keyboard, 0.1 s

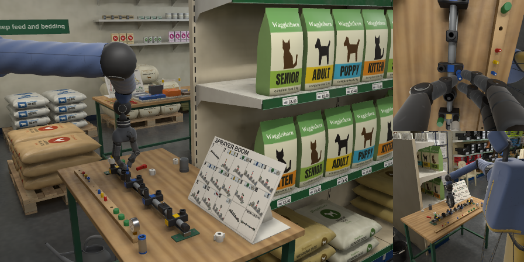R -327 598 1547, 0 100 0, -84 0 -54, 1, tips 0 -12 177, 15 14 179, -15 9 177. Base. Camera 1584, 0 28 96, 100 1 0

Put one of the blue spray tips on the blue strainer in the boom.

> f2 x1
